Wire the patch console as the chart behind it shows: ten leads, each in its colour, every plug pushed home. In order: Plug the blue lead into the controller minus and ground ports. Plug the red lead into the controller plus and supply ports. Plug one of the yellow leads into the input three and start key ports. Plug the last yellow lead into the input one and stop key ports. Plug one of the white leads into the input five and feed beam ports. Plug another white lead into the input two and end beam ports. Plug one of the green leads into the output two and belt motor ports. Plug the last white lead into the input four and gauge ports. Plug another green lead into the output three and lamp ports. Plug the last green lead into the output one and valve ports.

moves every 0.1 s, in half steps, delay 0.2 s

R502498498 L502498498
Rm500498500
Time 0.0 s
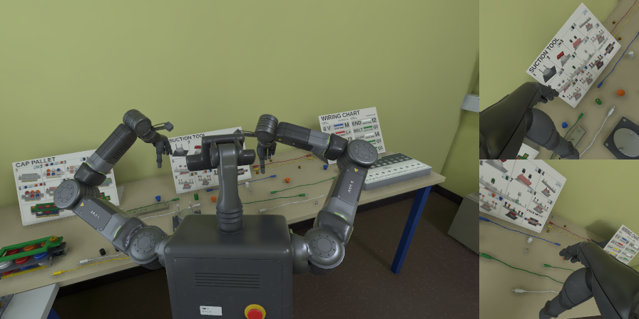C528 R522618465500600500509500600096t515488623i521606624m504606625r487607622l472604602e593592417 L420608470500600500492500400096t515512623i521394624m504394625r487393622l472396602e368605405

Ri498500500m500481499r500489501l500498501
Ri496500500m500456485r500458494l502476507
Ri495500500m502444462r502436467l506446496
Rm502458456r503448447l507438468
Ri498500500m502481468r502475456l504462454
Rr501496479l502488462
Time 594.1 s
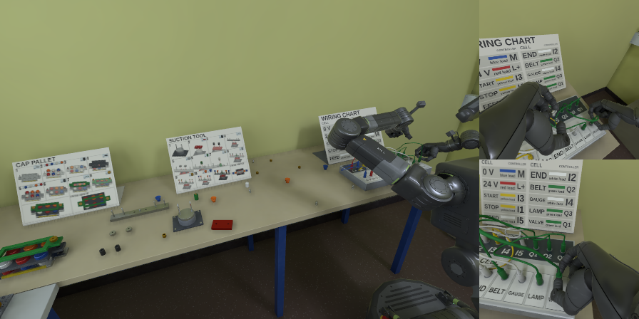C528 R738662532444583497488496599002t517534607i519556608m506545562r490543556l478542551e835631467 L701621520565576507512500401012t517472606i517434608m507456574r491460566l478461559e599589461

hold
hold
Rt501509496i501490494
R498500500t501509495
R498502498
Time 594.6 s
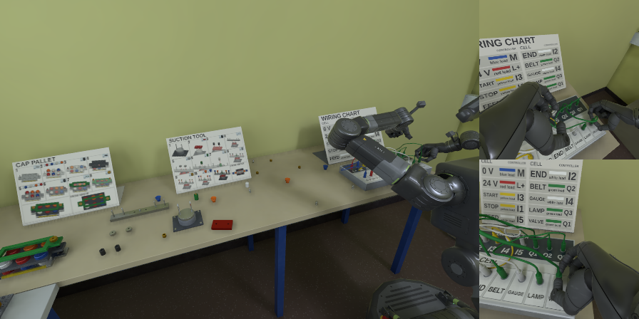C528 R738663532444583497488496599002t517534606i520556608m506545562r490543556l478542551e835631467 L701621520565576507512500401012t517472606i517434608m507456574r491460566l478461559e599589461

R500504498i502489494
R500506498
R498506498
R498506498
R498508498
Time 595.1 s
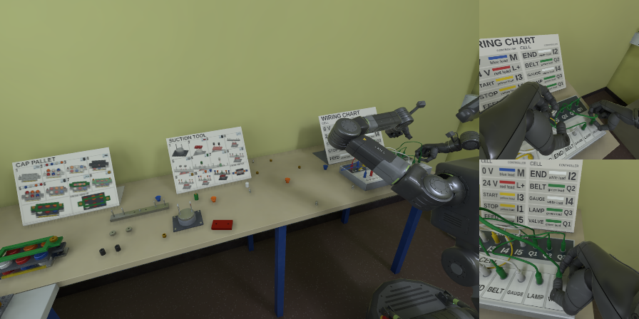C528 R738663532444583497488496599002t518534606i518556608m506545562r490543556l478542551e835631467 L701621520565576507512500401012t517472606i517434608m507456574r491460566l478461559e599589461

R500508498
R500504498
hold
R498504498
hold
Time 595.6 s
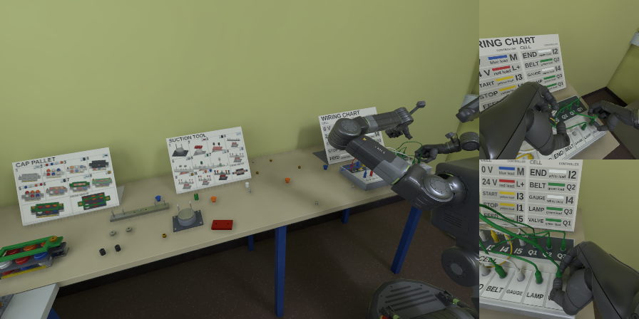C528 R738664532444583497488496599002t518534606i519556608m506545562r490543556l478542551e835631467 L701621520565576507512500401012t517472606i517434608m507456574r491460566l478461559e599589461

hold
hold
R498500496t500507497i502492495
R498496496498500500500t500502499i501497499
R498490498494500502500t500499500i500501500
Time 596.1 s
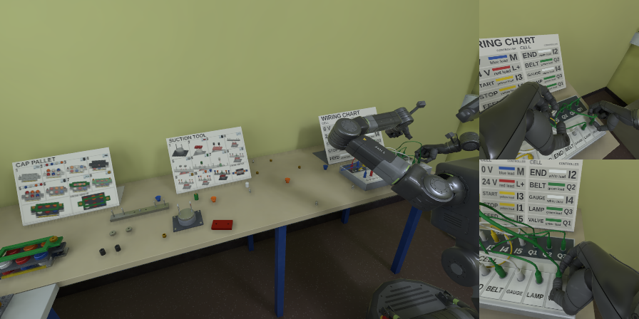C528 R738664532444583497488496599002t518534606i519556608m506545562r490543556l478542551e835631467 L701621520565576507512500401012t517472606i517434608m507456574r491460566l478461559e599589461

R500484498492502504500t500498500
R500478496t500497500i499502500
R500480494498500502500t500497500i499502499
R498488496i499505500m500499502r500499502l500499501
R498494498t500501500m500499506r500498504l500498504
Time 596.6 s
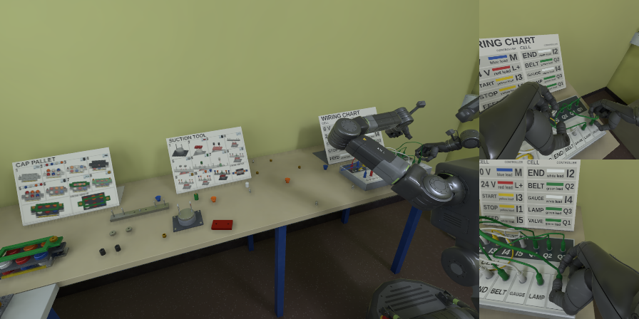C528 R738662531442581494489500599005t518531607i519558608m506545562r490543556l478542551e835631467 L701621520565576507512500401012t517472606i517434608m507456574r491460566l478461559e599589461

Ri500503500m500500507r500499503l501498506
Rm500500506r500499506l500500504
Rt499503500i500496500m500500507r500499507l501499506
R500496498t499505500i500495500m500499505l501499504
R502496500i501495500
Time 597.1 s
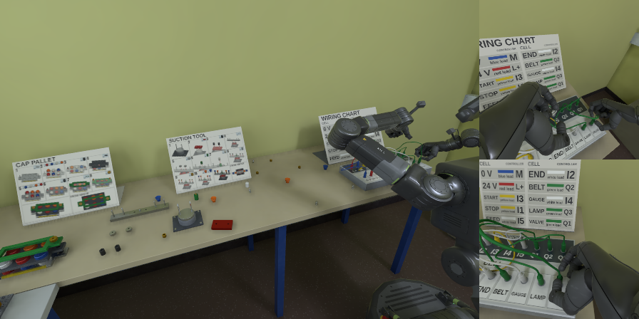C528 R738661531442581493489500599007t518531607i518562608m506544570r490541561l478540556e835630467 L701621520565576507512500401012t517472606i517434608m507456574r491460566l478461559e599589461

Rt500503500i501494500
R500498498i501495500
R498502498t500501500i500495500
R498506498t500499500i500499500
R498510498t501502498i501495497m500500499r500500499l500500499
